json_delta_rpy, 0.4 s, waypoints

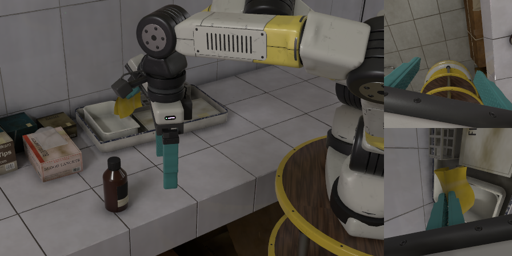R 747 -250 145, 52 -46 -71, -65 32 -69, 5. L 502 343 290, 0 -1 -100, 34 -94 1, 100. Camera 313 1186 841, 15 -87 -48, -98 -17 2

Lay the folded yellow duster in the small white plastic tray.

{"right": {"position": {"x": 58.5, "y": -2.3, "z": 0.5}, "rotation": {"roll": 3.2, "pitch": -9.3, "yaw": -17.1}, "grip": 0.03}, "left": {"position": {"x": 0.0, "y": -0.3, "z": 0.0}, "rotation": {"roll": 0.0, "pitch": 0.1, "yaw": 0.0}}}
